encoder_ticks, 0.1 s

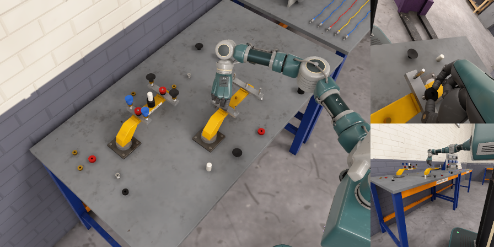R joints 92 49 -96 53 129 -97 -105, 573 -321 987, 1 0 -100, -34 94 0, 10, tips 17 30 106, 18 63 108, 6 45 63, -10 43 56, -22 41 51. Torso joints 693. Base. Camera 283 562 2155, 27 -51 -82, -89 -45 -2
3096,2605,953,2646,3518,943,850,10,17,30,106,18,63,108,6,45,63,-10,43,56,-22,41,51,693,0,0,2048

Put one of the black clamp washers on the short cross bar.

3089,2606,954,2647,3516,949,847,0,18,34,104,19,57,105,6,45,63,-10,43,56,-21,41,51,693,0,0,2048
